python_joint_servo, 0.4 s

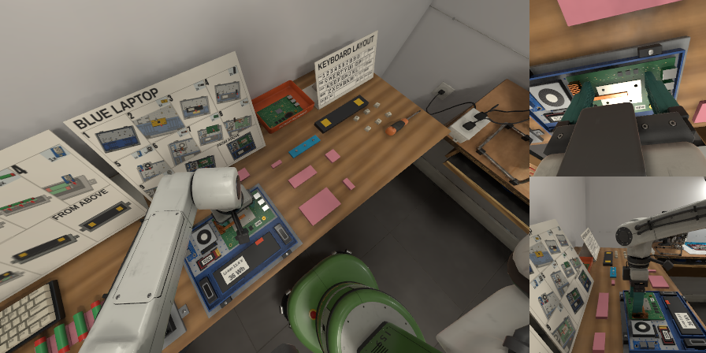R joints -87 80 118 113 -68 -69 -33, 620 171 37, 0 0 -100, 0 -100 0, 84. Torso joints 493. Base. Head -35 68. Camera 489 162 569, 31 -22 -93, -57 -82 0
arm.servo_j([-1.521, 1.390, 2.058, 1.975, -1.194, -1.212, -0.571])
arm.gripper.move(0.084)
torso.move(0.493)
base.move(0.000, 0.000, 0.000)
head.move(-0.610, 1.185)

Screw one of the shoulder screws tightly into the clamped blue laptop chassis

arm.servo_j([-1.528, 1.416, 2.031, 2.006, -1.222, -1.233, -0.578])
